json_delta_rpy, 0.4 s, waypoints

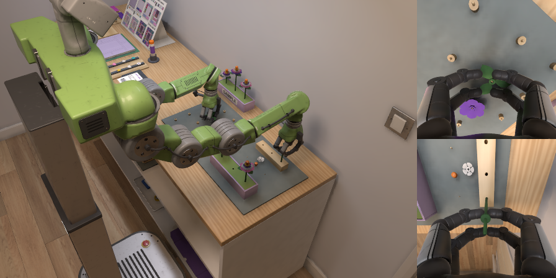R 681 -230 115, 0 0 -100, 100 -1 0, 3, tips 19 -10 130, 18 9 130, -18 7 130, -18 -7 129. L 617 212 15, 0 0 -100, 88 48 0, 14, tips 18 16 130, 18 -14 130, -18 -15 131, -18 14 131. Base. Camera -178 -898 1180, 42 59 -69, 82 -57 0

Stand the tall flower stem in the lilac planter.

{"right": {"position": {"x": 0.9, "y": -0.1, "z": 2.9}, "grip": 0.00, "thumb": {"thumb_x": 0.0, "thumb_y": 2.2, "thumb_z": -1.3}, "index": {"index_x": 0.0, "index_y": -4.5, "index_z": -2.2}, "middle": {"middle_x": 0.0, "middle_y": -2.9, "middle_z": -1.6}, "ring": {"ring_x": 0.0, "ring_y": 2.9, "ring_z": -1.6}}, "left": {"position": {"x": -0.1, "y": 0.0, "z": -0.5}, "grip": 0.00, "thumb": {"thumb_x": 0.0, "thumb_y": -1.5, "thumb_z": -0.5}, "index": {"index_x": 0.0, "index_y": 3.3, "index_z": -1.4}, "middle": {"middle_x": 0.0, "middle_y": 3.6, "middle_z": -1.6}, "ring": {"ring_x": 0.0, "ring_y": -4.2, "ring_z": -1.7}}, "base": {"forward": 0.2, "left": 0.1, "turn_left": 0.0}}
